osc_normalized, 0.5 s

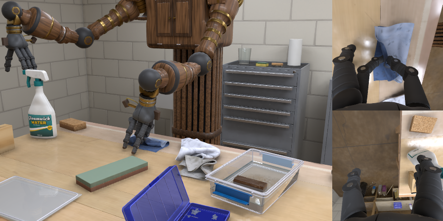R 661 -452 256, 0 0 -100, 0 100 0, 126, tips 0 -75 145, 23 74 147, 0 74 147, -23 74 147. L 600 126 31, -15 -24 -96, -99 2 15, 0, tips 0 5 144, 23 -78 145, 0 -10 147, -23 -89 140. Camera 1570 800 436, -83 -49 -25, -51 86 -1

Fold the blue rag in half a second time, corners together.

[0.000, 0.000, 0.000, 0.000, 0.000, 0.000, -1.00, 0.000, 0.000, 0.000, 0.000, 0.000, 0.000, 0.000, 0.000, 0.000, 0.000, 0.000, 0.000, 0.001, 0.002, -0.007, 0.021, -0.012, 0.019, 0.67, 0.000, 0.144, 0.028, 0.000, -0.146, -0.095, 0.000, -0.135, 0.034, 0.000, -0.079, -0.066]
